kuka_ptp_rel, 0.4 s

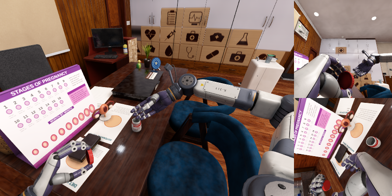R joints 76 83 -76 106 -39 52 -123, 489 -252 991, -17 98 -11, 75 6 -65, 71, tips 14 4 124, 21 89 125, 4 89 125, -13 90 122, -27 88 109. L joints 6 12 -18 115 103 -42 -38, 445 -33 927, 3 -97 -23, -53 18 -83, 43, tips 15 -17 125, 21 -74 125, 4 -74 125, -12 -68 122, -28 -70 109. Torso joints 580. Head -34 32. Camera 124 -49 1313, 70 -47 -54, -55 -83 0

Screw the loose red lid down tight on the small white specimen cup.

R: PTP_REL {A1 -6.37, A2 0.30, A3 -2.42, A4 -0.12, A5 11.14, A6 -6.16, A7 -6.27}
L: PTP_REL {A1 8.88, A2 -4.82, A3 -13.31, A4 -8.10, A5 4.20, A6 14.42, A7 -5.89}
L: GRIP(27.7)
